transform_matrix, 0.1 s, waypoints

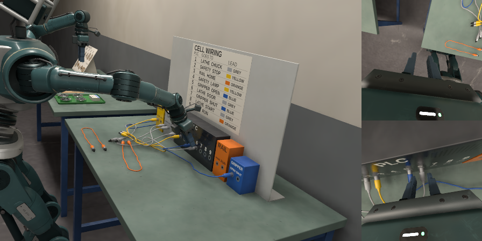R 644 -276 80, 50 1 -86, 4 -100 1, 28. L 328 360 314, 0 0 -100, 0 -100 0, 28. Base. Camera -56 -1381 572, 48 83 -29, 88 -47 11
right matrix: 0.863 0.039 0.504 0.644 0.038 -0.999 0.012 -0.276 0.504 0.009 -0.864 0.080; gripper: 0.028
left matrix: 1.000 -0.002 0.002 0.328 -0.002 -1.000 -0.002 0.360 0.002 0.002 -1.000 0.314; gripper: 0.028
base: 0.000 0.000 0.000

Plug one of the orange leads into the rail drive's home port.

right matrix: 0.774 0.444 0.452 0.594 0.390 -0.896 0.212 -0.235 0.499 0.013 -0.866 0.111
left matrix: 1.000 0.000 0.000 0.328 0.000 -1.000 0.000 0.359 0.000 0.000 -1.000 0.314
